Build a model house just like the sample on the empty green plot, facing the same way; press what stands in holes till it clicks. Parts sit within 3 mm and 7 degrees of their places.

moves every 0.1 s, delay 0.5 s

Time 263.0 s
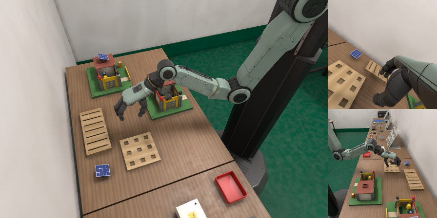C549 R462690397478597494407478471064t519515649i531598650m509598650r487548580e581670421

R479508454498501505500
R480509456498501505500
R482512461
R484515467499500503500
R489517479
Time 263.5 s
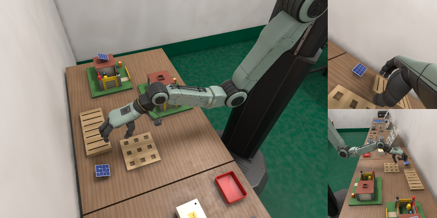C549 R448694368469595491409468473064t519515649i531598650m509598650r487548580e572666412

R495516490
R498510498
hold
R500500501
hold
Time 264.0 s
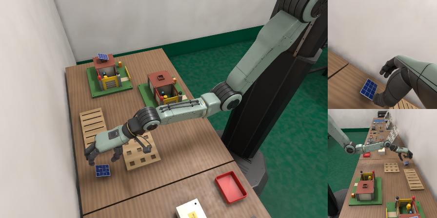C549 R439700349464593490411463475064t519515649i531598650m509598650r487548580e563660402

hold
hold
hold
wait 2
R500503501
R500507501
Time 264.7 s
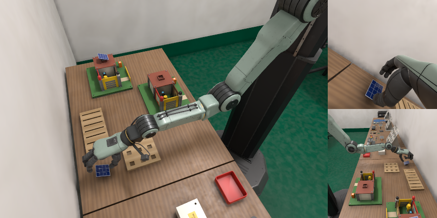C549 R438703347464593489411462475064t519515649i531598650m509598650r487548580e563659402

R500511500
R499514500
R500515500
R500514500
R500509500
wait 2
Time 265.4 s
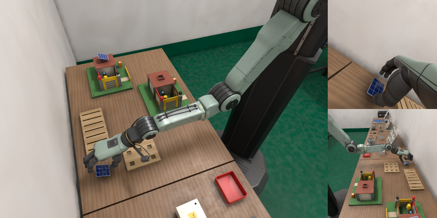C549 R438709347464593489411463475064t519515649i531598650m509598650r487548580e562659402

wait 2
Rt500505500i500497500m500496500
Rt500507500i500495500m500495500
Ri500495500m500495500
Rt500504500i500494500m500495500
Rt500499500i500494500m499500500
Rt501503499i500498499m500499499
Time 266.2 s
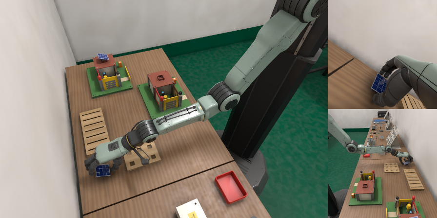C549 R438712347464593489411462475064t519515649i531598650m509598650r487548580e562659402

Rt501510499i499497499m500497499r500500497
Rt502517498i499495499m500493499r500500496
Ri499493499
Rt501515497i499491499m500492498r500500497
Rr500500497
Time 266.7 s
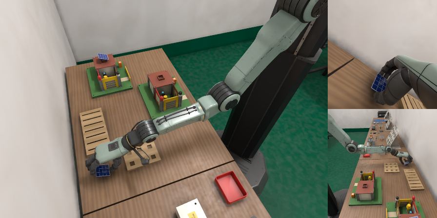C549 R438712347464593489411462475054t519519649i531591650m508593650r487548580e562659402

Rr500500497
Rt501516498r500501497
R501495501r500501497
R501486502
R505479511r500501497
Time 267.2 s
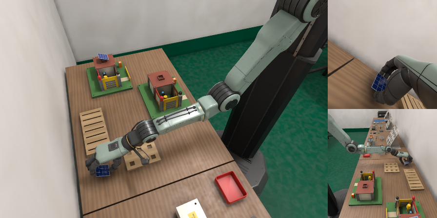C549 R438712347464593489411462475051t520522649i531592650m508592650r487548575e562659402

R512476525501500499500
R518478537
R520482543501499499500t500516497r500502499
R522487547502499499500
R522490548503499499500
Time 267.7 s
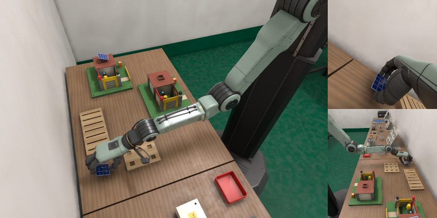C549 R439708348464593489411462475051t520521649i531591650m509592649r487549570e564660403

R522491548
R522491548502500498500
R522491548503499498500
R522491548
R522491548502500498500
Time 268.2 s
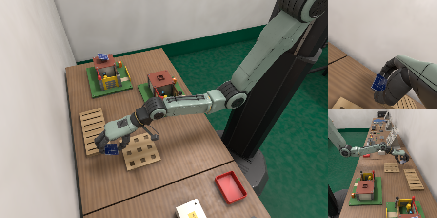C549 R449698370465593491411464473051t519521649i531591650m509592649r487552568e578668414

R523491548503500498500
R523491548503499498500
R522491548
R522491548502499498500
R522492548503499498500
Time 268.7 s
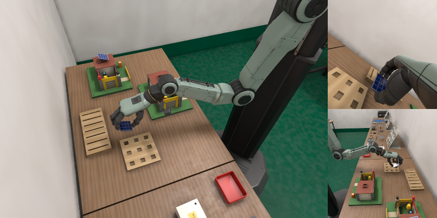C549 R462692397467594494411466471051t519521649i531591650m509592649r487552568e590672423

R522491548
R522491548502500498500
R522491548503499498500
R522491548503499498500
R522491548
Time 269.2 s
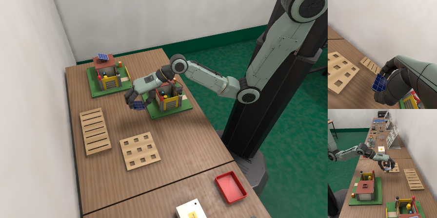C549 R475687423469595497410469468051t519521649i531591650m509592649r487552568e597673427

R521492547502500498500t502516498i500492499m499492499
R520494544502500498500
R518496540502500498500
R514500532
R509504521
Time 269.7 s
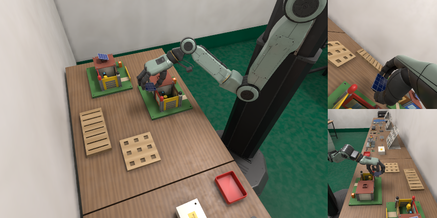C549 R487682449470595500411472465051t519521649i531591650m509592649r487552568e599673431

R505506511
hold
R500501501
hold
hold
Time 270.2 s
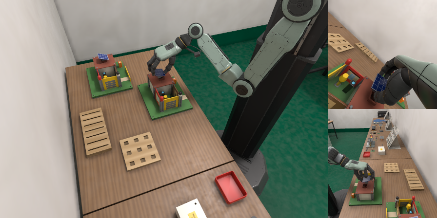C549 R497680470471596502410474464051t519521649i531591650m508591650r487552568e597673436

hold
R501501500501500500500
R501504500502499501500
R501505500
R501503500
R499502499499501501500
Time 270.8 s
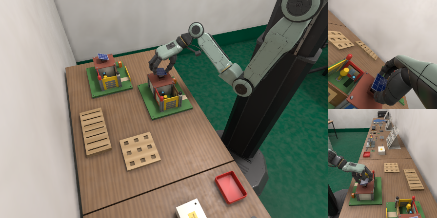C549 R498681471472596503410475464051t519521649i531591650m508591650r487552568e597673436

R499502498497501502500
R501504501492500503500
R503505505489499505500
R502503505492500504500
hold
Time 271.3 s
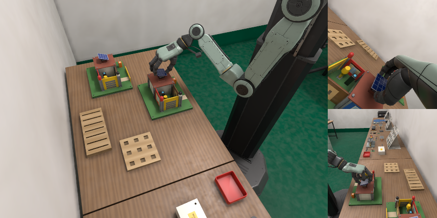C549 R497683471470595503411473464051t519521649i531591650m508591650r487552568e599673435

hold
hold
hold
hold
R500500499
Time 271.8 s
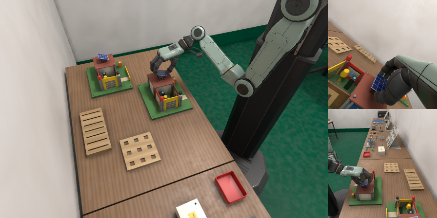C549 R498684472465593491412464468051t520521649i531591650m508591650r487552568e600673435

hold
hold
hold
R501502501499500501500
R501505502498500501500
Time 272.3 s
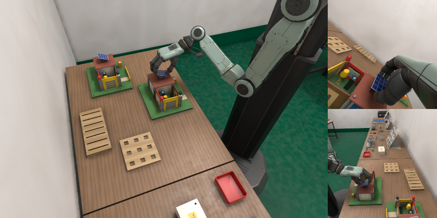C549 R498685472465593492412465468051t520521649i531591650m508591650r487552568e600673435

R501505501498500501500
R500503500
R500502500
hold
hold
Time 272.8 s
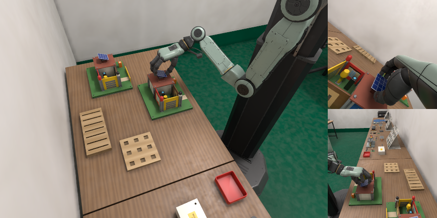C549 R498686472465593490413463468051t520521649i531591650m508591650r487552568e600673435

Rt500508499i500496500m500496499
Rt500499500i500499500m500499500
Ri500501500m500501500
hold
Rt500499500i500501500m500501500
Ri500501500m500501500
Rt500495500i500505500m500505500r500500501
Rt500495500i500506500m500505500r500498505
Ri499503500r500499506
Rm500501500r500499506
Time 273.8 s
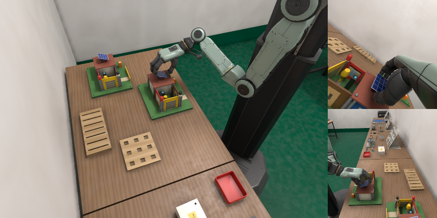C549 R498687472464593489413463468056t519519649i531593650m508594650r487552568e601673435

R500495500r500499506
R500487500r500498505
R500484500r500498504
R501487500r500499502
R500488500
R500486500
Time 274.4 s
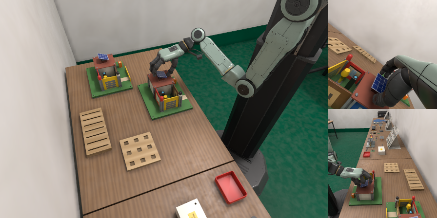C549 R498686472464593489413463469065t519514649i530598650m508598650r487550576e600673435

R500488500
hold
hold
hold
hold
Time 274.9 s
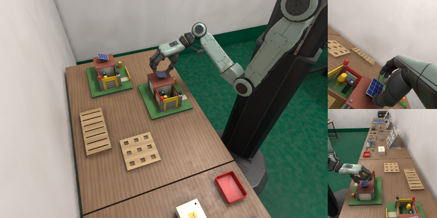C549 R498678472464593490413463468065t519514649i530598650m508598650r487548580e598673437

hold
R505496498t500497500i500504500m500504500
R511492496t500493500i500507500m500507500
R520487493t500490500i500510500m500510500
R529483489t500489500i500510500m500510500
R534482487t500489500i500511500m500510500
R536481487t500489500i500510500m500510500
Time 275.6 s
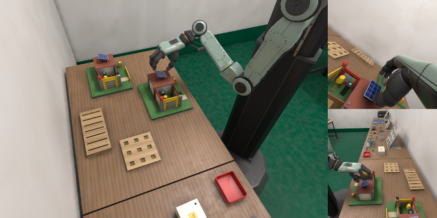C549 R498677472464593489413463468065t519514649i530598650m508598650r487548580e598673437

R536482487t500491500i500509500m500509500
R533483488
R524487491i500501500
R515492494
R507496497
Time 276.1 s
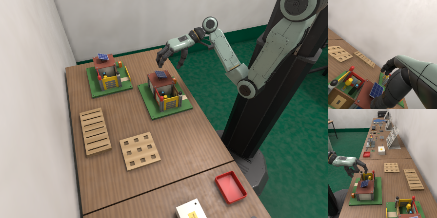C549 R513668467463592490413462469097t519498649i531614650m508614650r487548580e605674431

R502499499
hold
hold
hold
hold
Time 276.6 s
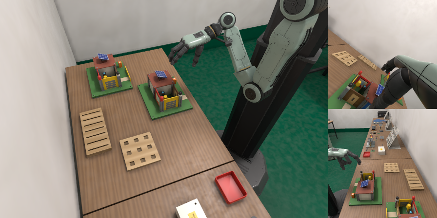C549 R526661462463593490413462469110t519491649i531620650m508621650r487548580e609674427

hold
hold
hold
hold
hold
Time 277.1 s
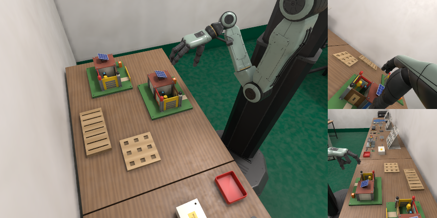C549 R526661462464593490413463468110t519491649i531620650m508621650r487548580e609674428

hold
hold
hold
hold
hold
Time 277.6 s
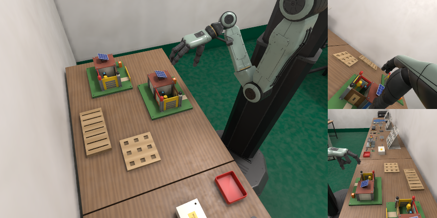C549 R526661462464593489413463468110t519491649i531620650m508621650r487548580e609674428

done
